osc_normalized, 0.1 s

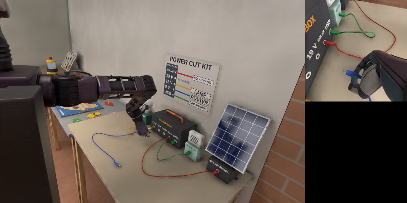R 328 -547 54, 36 -41 -84, -93 -7 -37, 2, tips 15 28 90, 15 47 91, 6 38 53, -9 35 47, -18 35 43. Base. Camera -529 -227 639, 86 -34 -37, -34 -94 8

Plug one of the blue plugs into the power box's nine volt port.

[0.042, -0.069, -0.025, -0.012, 0.014, 0.068, 1.00, 0.000, 0.000, 0.000, 0.000, 0.000, 0.000, 0.000, 0.000, 0.000, 0.000, 0.000, 0.000, 0.000, 0.000, 0.000, 0.000, 0.000, 0.000]
